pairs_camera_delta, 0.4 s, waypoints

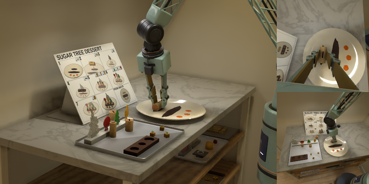R 90 39 2020, 13 83 54, 87 17 -46, 33. Base. Camera 608, 4 -96 -26

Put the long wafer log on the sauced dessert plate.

position x=+0 y=+2 z=+1 grip=-2 | base forward=+0 left=+0 turn_left=+0.0
